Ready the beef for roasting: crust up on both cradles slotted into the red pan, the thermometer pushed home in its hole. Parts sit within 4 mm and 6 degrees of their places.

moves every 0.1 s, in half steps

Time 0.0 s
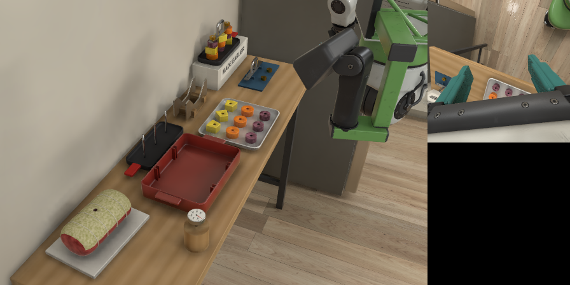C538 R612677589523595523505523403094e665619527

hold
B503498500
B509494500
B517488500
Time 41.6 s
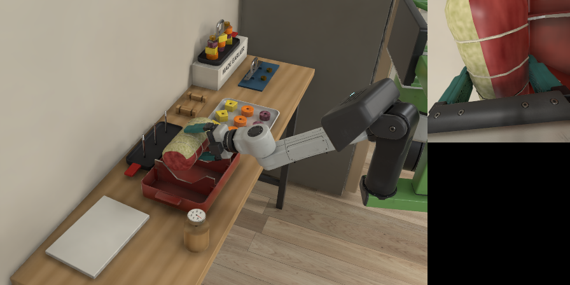C538 R490723537417537541533593484088e618677503

R500530494499500502500e491524488
R499530497e495536479
R497528497e494542475
R499524497e496538475
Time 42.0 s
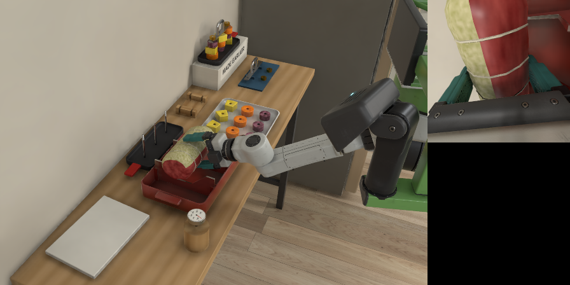C538 R489731537417537540534593484088e616682501

R501516496e499530480
R505510498e502524484
R503502497e503520486
R503500499e502516488
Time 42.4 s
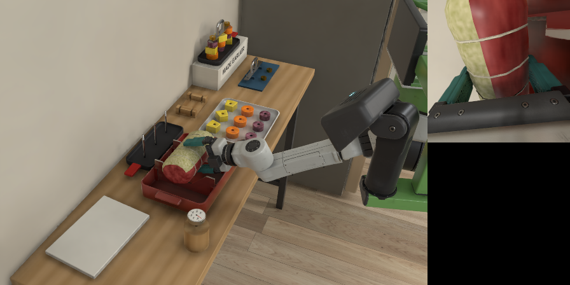C538 R489734536417537541534593484088e616686498

Re500510494
Re502508494
Re502508494
Re502508494
Re502508494
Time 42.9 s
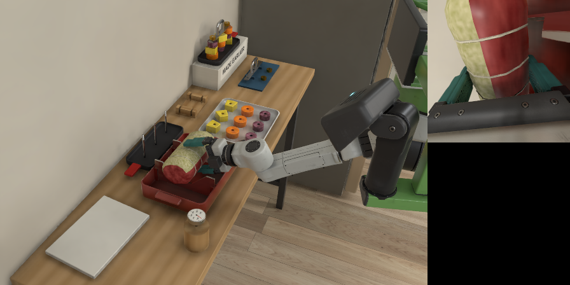C538 R489735536417537541534593484088e616687498

Re501506496
Re501506496
Re502508494
R504492501e502508494
Re502508494
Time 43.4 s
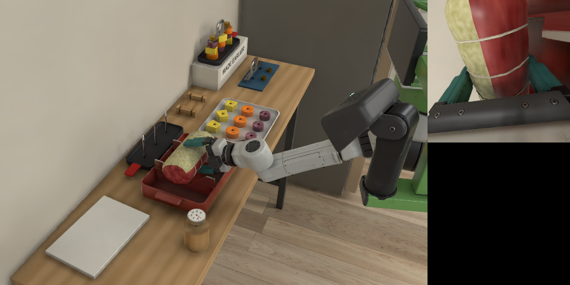C538 R489735537417537540534593484088e616687498

Re502508494
R500496500500500500514e502508494
hold
hold
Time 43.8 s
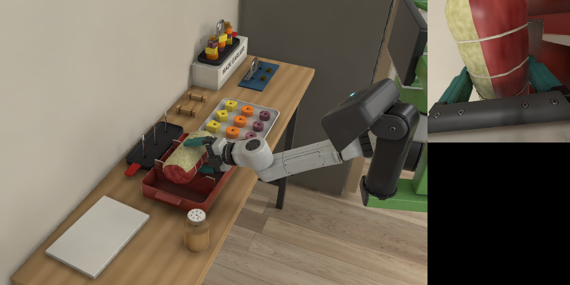C538 R489735537417538540535592483088e616687498

hold
hold
hold
R498500499
R495506496
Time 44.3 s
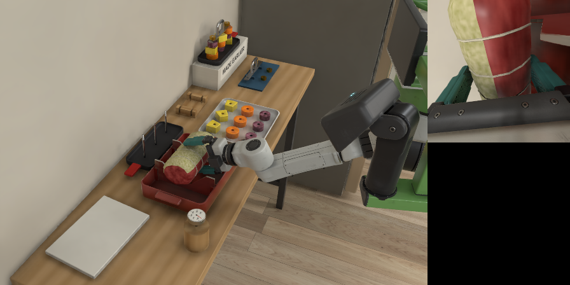C538 R490735537417538540534593484094e616687497

R495514496500498500500
R497516497498498499500
R499510496497500497500
R505504493496500492500
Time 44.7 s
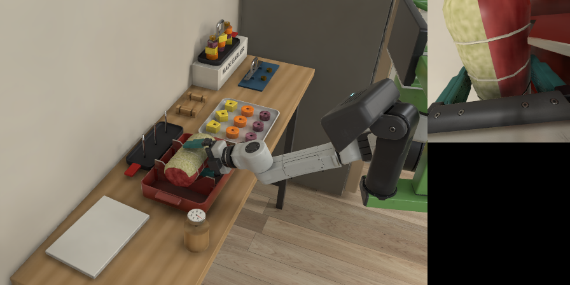C538 R489737537417539540535592483094e615688497

R510500489495498490500
R517492489494500487500
R526484488493500485500
R535478485492500482500
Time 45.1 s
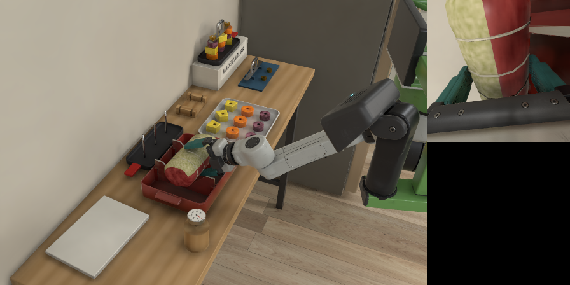C538 R492736534421548538543588479094e615675505

R542470483492500480466
R543464482492500480500
R535470485493500485500
R517486494
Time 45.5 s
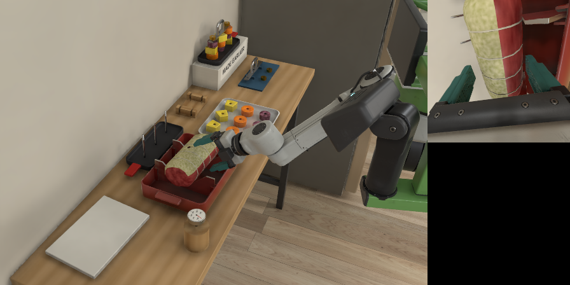C538 R500729531427559535554580475082e617654513

hold
R500500500
hold
hold
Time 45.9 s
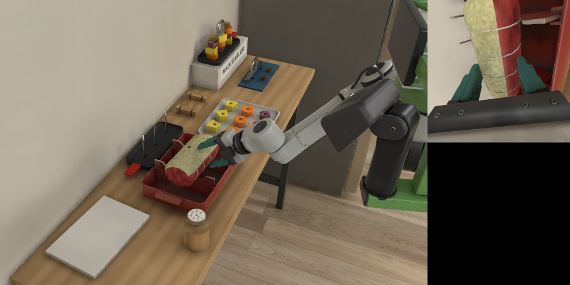C538 R501729531428560534554580474060e617653513

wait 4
R497500501
hold
hold
hold
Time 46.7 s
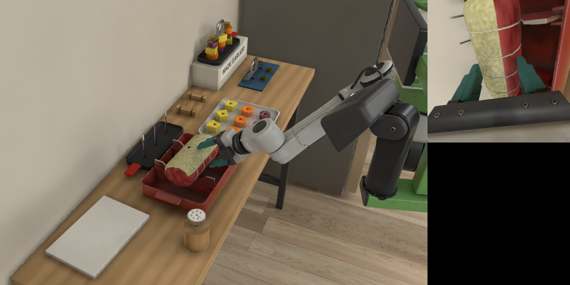C538 R501729531428560534554580474060e616653513

R504500499498500495500
R506502500496500492500
R504508499
R501516498
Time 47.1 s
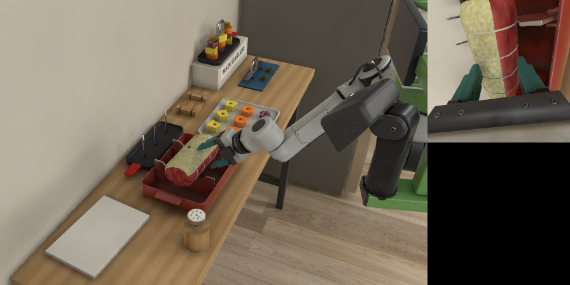C538 R501731531430563533557578473060e615650514

R503516499
R507514498
R511514498
R510518497
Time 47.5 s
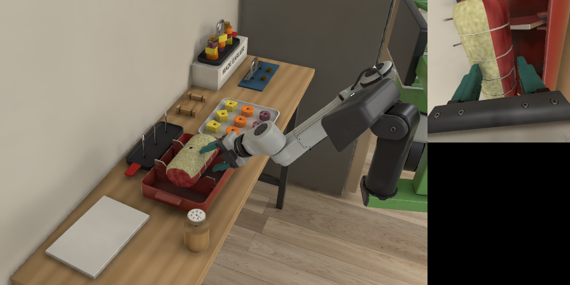C538 R503733530430563534557578473060e616653513

R506520496
R504518495
R501510498
R500506500
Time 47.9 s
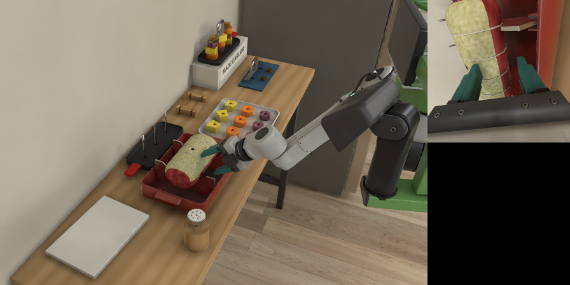C538 R504736530430563534557578473060e617656512

R498508499
R500504500
R509490499
R517476495e505462508
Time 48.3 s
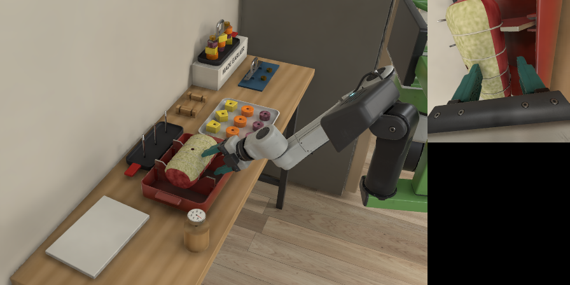C538 R505735529430563533557578473060e618656512

R514478497
hold
hold
R500498500
hold
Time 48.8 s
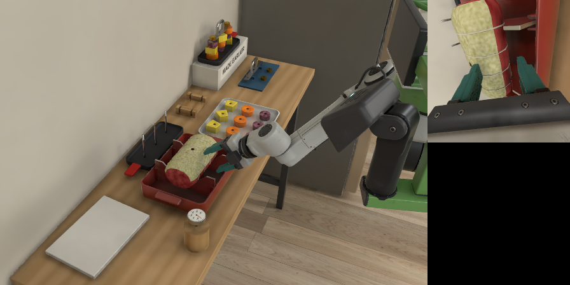C538 R506733529430563533557578473060e619652513

R503476497
R510434495
R506418489495506502512
R494434481487512506500
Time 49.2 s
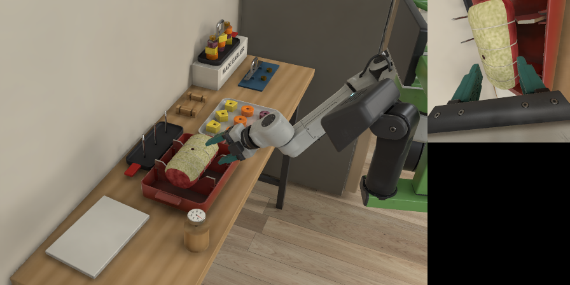C538 R507722528430563534556578471060e620642514

R482460472480518508500
R475476470477522511500
R470486466474526512500
R471490462475526510500
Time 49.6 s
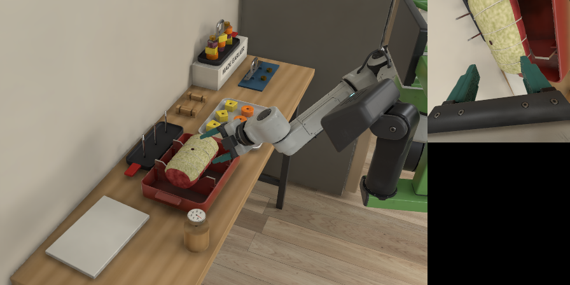C538 R502716522431563534544575451072e618642515

R474490461475526510500
R476492460473526509500
R476492460474526508500e472522501
R480492461474526508500e470518500
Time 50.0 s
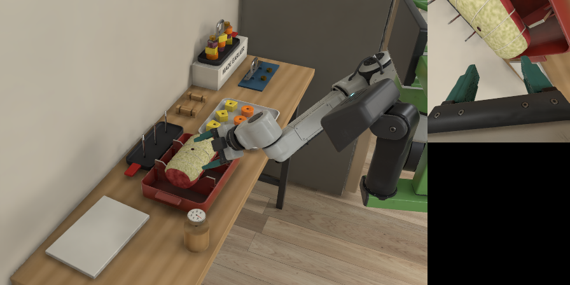C538 R497714513433565535528566430072e613647515

R483492460474528508500e475522499
R486492457473528505500e475528497
R487494453473526503500
R489496454473526503500
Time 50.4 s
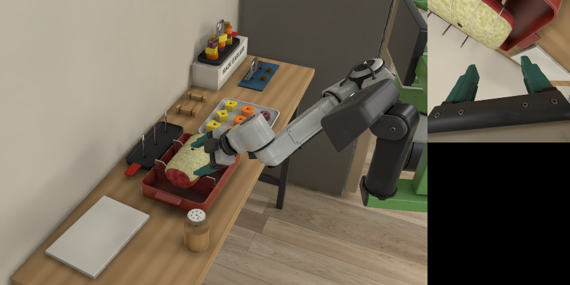C538 R494713504437570535509551415072e607653514

R494498453473528503500
R496496452474528501500
R501498449475526499500
R505500444475528499500e471528492
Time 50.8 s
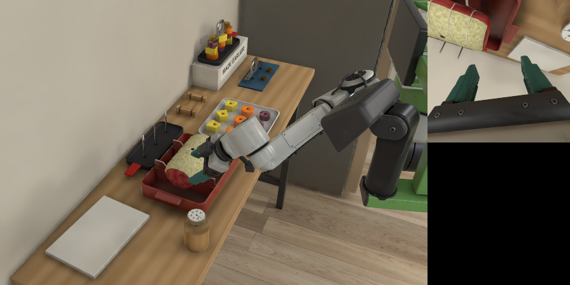C538 R493712494443575532491533406072e602660513

R509498441475528497500
R512494443475528497500
R517494442474528495500
R518494438475530493500
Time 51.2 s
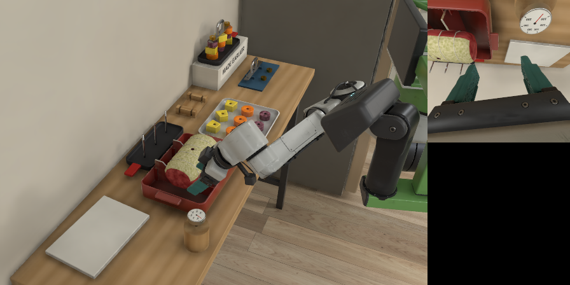C538 R495712482451582529471516406072e596667510

R519494435477530492500e457526484
R522492434478530490500e455524484
R522496440480528491500e458526481
R517506447484524492500
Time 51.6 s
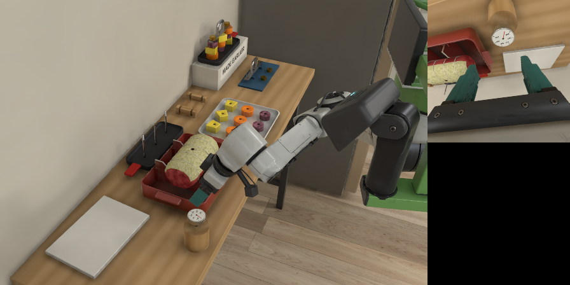C538 R499710468462589524451503413072e587673507

R509522463488516493500
R498540482493510495500
R492540497
R494522500
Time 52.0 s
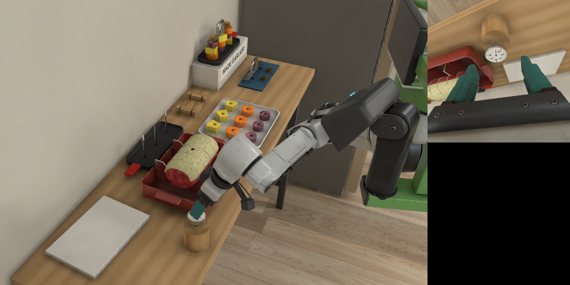C538 R500717463467592522444500417072e584678503

hold
hold
hold
R495526513
R489554526e518510498
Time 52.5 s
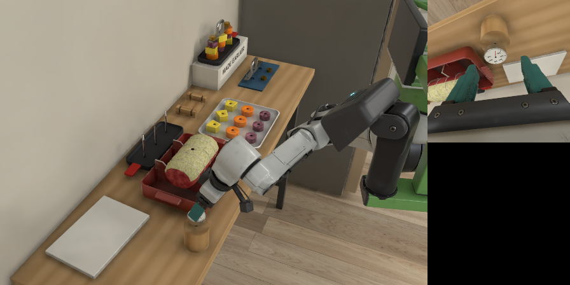C538 R499720464467592522444500417072e585679503

R483568528e515514495
R480566520e505516491
R483552513
R488534510
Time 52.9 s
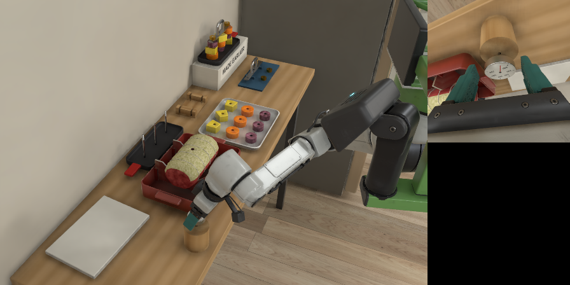C538 R495733469467592522444500417072e587682501

R494518504
hold
hold
R500498500500500500460
R500498500500500500460
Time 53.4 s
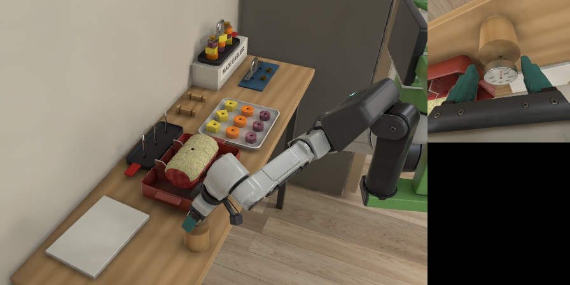C538 R494736469467592522444500417072e587683501

R500498500500500500460
R500500500500500500460
R500500500500500500460
R502500501500500500460
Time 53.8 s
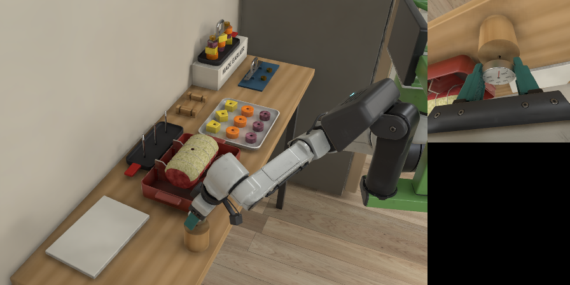C538 R494736469467592522444500417048e587683501

R502496501500500500490
R500480500500500500490
R498458499500500500490
R498432499e486470516
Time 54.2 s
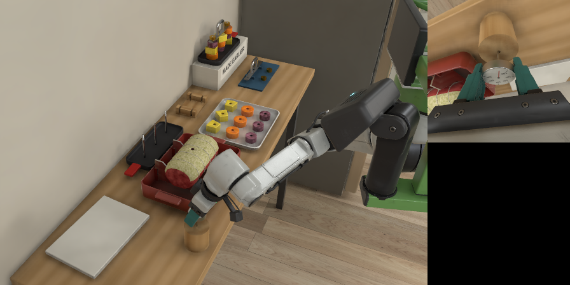C538 R494731469467592522444500417048e586682501

R497412501e480460520
R496400501e476456519
R496404501e475458516
R496438499
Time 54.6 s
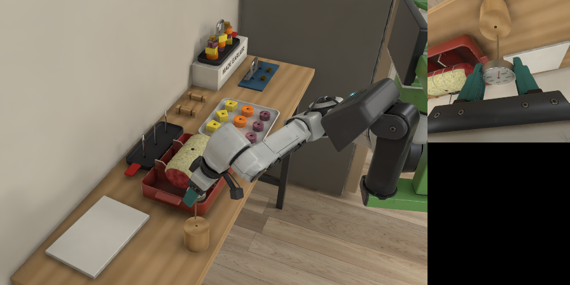C538 R494712470467592522444500417048e582673505

hold
R500496500
hold
hold
R498494542500502500500
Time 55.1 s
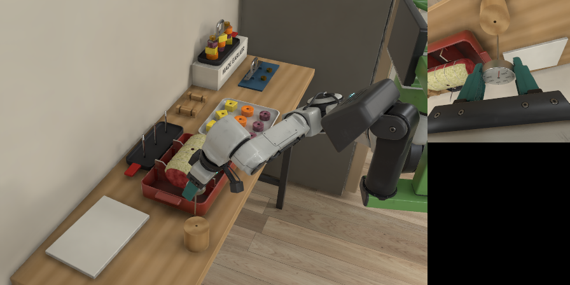C538 R493709469467592522444500417048e581672506

R495486583501506498500
R495482602501508498500e536470519
R494482600501506498500e529466519
R494484604503506499500e526470516
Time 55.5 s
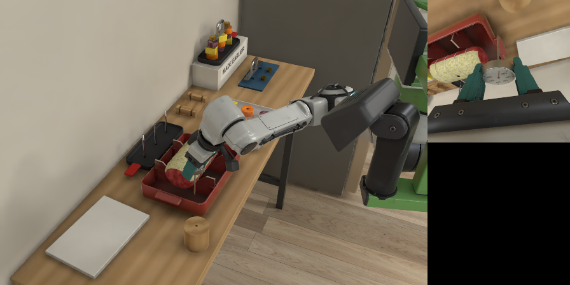C538 R492706489469592524441501419048e587667509

R491486605503508499500e521478512
R488484604503508499500e511474510
R486482603501506498500e505472510
R488480604501506498500e500468511
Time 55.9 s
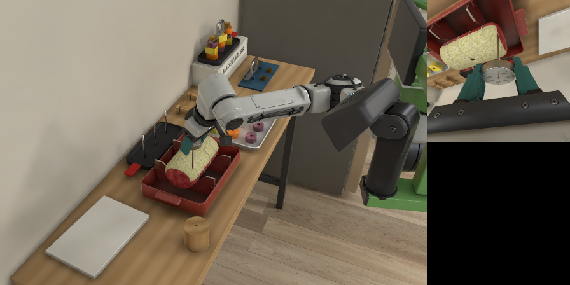C538 R490703511472592526437503423048e590661512

R490480603503506499500
R495482596503506499500
R498492582503506499500
R500510558
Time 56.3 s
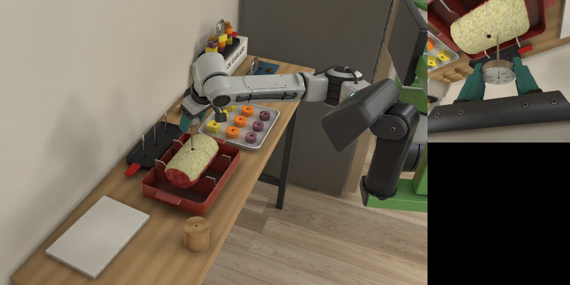C538 R489700531474592528433504425048e589657513

R500526534
R501522515500502500500e503504499
hold
hold
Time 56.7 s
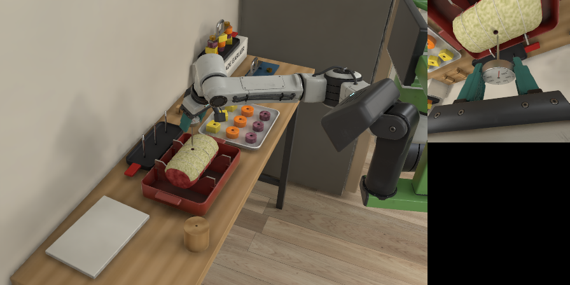C538 R489704536475592529433505426048e589657513

hold
R502506505504500501500
R505512508505498504500
R504518506
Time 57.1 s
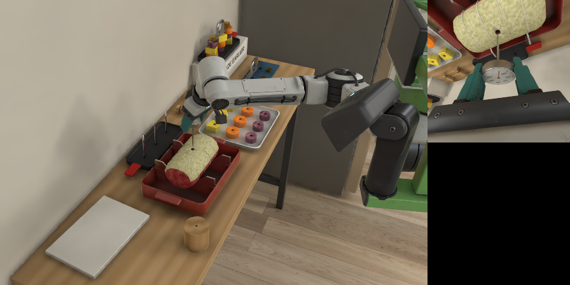C538 R490705537473591531433505426048e591659513

R501520503502500501500
R500522500
R502524501
R502530501
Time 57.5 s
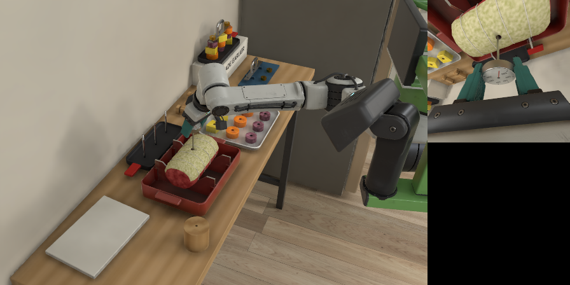C538 R490710537473591531433505426048e591662512

R502534501
R502534501
R502534501e499512496
R500534500e495510496
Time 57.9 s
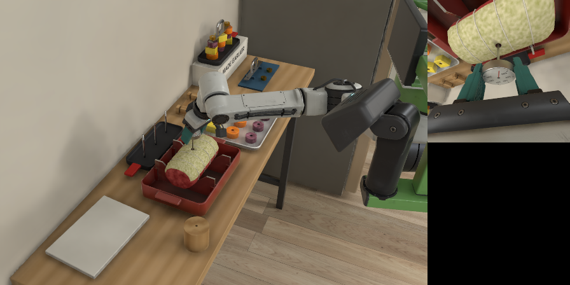C538 R490717537472591531433505426048e591665511

R502532501e497510497
R502526501
R501522503
R502518501
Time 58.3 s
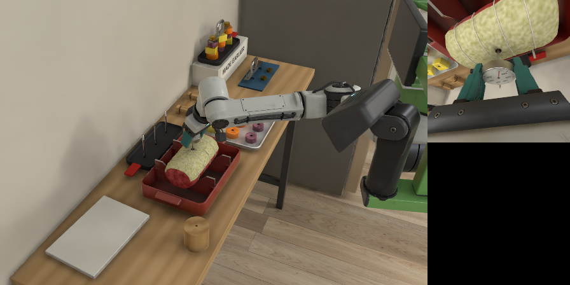C538 R490719537472591531433505426048e591667510

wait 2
R502512501499500497528
R502508501
hold
R504502499
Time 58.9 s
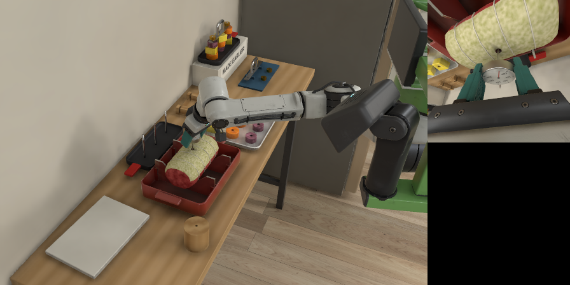C538 R490720537472591531433505426049e591667510

R508476495
R513438488
R516418485e514458516
R516412485e515452516
